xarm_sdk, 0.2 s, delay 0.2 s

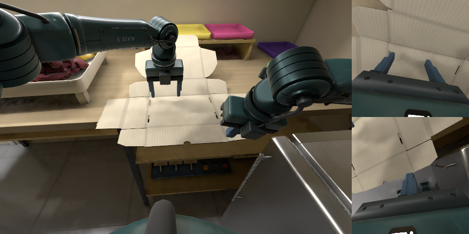R 371 -166 50, 37 8 -92, -16 -98 -15, 0. L 584 -3 37, 21 0 -98, 0 -100 0, 80. Base. Head -4 42. Camera 113 -6 344, 74 -5 -67, -7 -100 0
right.set_servo_cartesian([370.7, -165.6, 50.2, -171.1, -20.6, -12.2])
right.set_gripper_position(0)
left.set_servo_cartesian([584.3, -3.3, 37.5, 179.9, -11.9, 0.3])
left.set_gripper_position(618)
base.move(0.0, 0.0, 0.0)
head.move(-4.0, 41.9)

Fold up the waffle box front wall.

right.set_servo_cartesian([346.8, -141.0, 36.9, -179.5, -24.7, -0.1])
right.set_gripper_position(3)
left.set_servo_cartesian([587.4, -0.8, 32.0, 180.1, -10.1, 0.2])
left.set_gripper_position(696)
base.move(0.1, 0.0, 0.0)
